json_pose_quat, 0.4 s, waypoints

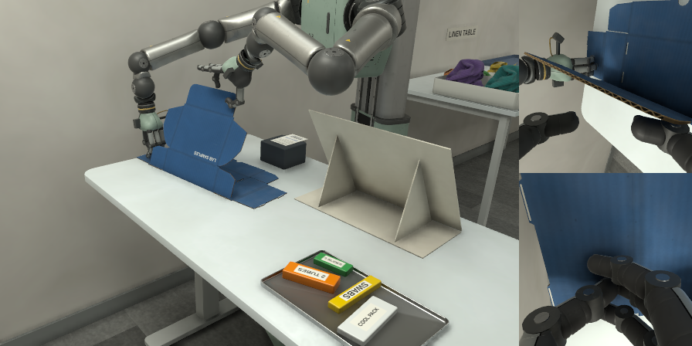R 628 -254 771, -7 12 -99, -45 88 14, 0, tips 0 1 141, 23 -5 143, 0 11 148, -23 -4 143. L 443 -12 1023, 29 -63 -72, -36 63 -69, 40, tips 0 29 128, 23 -99 132, 0 -28 130, -23 -101 131. Base. Camera 822 1363 1361, -32 -87 -38, -94 34 2
{"right": {"position": [0.628, -0.254, 0.771], "rotation": [0.021, 0.236, -0.969, -0.066], "gripper": 0.000, "thumb": [0.000, 0.001, 0.141], "index": [0.023, -0.005, 0.143], "middle": [0.000, 0.011, 0.148], "ring": [-0.023, -0.004, 0.143]}, "left": {"position": [0.443, -0.012, 1.023], "rotation": [0.070, -0.227, 0.899, -0.367], "gripper": 0.040, "thumb": [0.000, 0.029, 0.128], "index": [0.023, -0.099, 0.132], "middle": [0.000, -0.028, 0.130], "ring": [-0.023, -0.101, 0.131]}, "base": [0.000, 0.000, 0.000]}

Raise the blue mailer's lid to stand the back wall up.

{"right": {"position": [0.627, -0.255, 0.764], "rotation": [0.022, 0.233, -0.970, -0.063], "thumb": [0.000, 0.008, 0.138], "index": [0.023, -0.003, 0.143], "middle": [0.000, -0.005, 0.142]}, "left": {"position": [0.398, -0.036, 0.993], "rotation": [0.033, -0.238, 0.900, -0.365], "gripper": 0.041, "thumb": [0.000, 0.030, 0.128], "index": [0.023, -0.103, 0.128], "middle": [0.000, -0.028, 0.131], "ring": [-0.023, -0.103, 0.128]}}
